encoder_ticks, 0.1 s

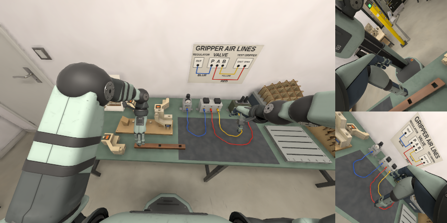R joints 170 13 -16 131 -3 -1 -20, 447 -303 313, 0 0 -100, 100 -1 0, 77, tips 12 -7 104, 18 81 107, 3 85 105, -10 85 102. L joints 130 -10 -3 89 -38 -75 -139, 419 148 223, 0 7 -100, 100 5 0, 80, tips 12 7 104, 17 -85 105, 3 -86 105, -11 -85 102. Torso joints 797. Base. Camera 133 -2 728, 67 2 -75, 2 -100 0
3988,2197,1865,3534,2019,2036,1824,77,12,-7,104,18,81,107,3,85,105,-10,85,102,3528,1936,2010,3059,1612,1189,469,80,12,7,104,17,-85,105,3,-86,105,-11,-85,102,797,0,0,2048

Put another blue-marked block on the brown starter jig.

3987,2190,1873,3535,2022,2037,1833,77,12,-7,105,18,85,105,4,85,106,-10,86,102,3526,1939,2004,3059,1610,1189,463,80,13,6,104,17,-86,105,3,-86,105,-11,-85,102,797,2,14,2048
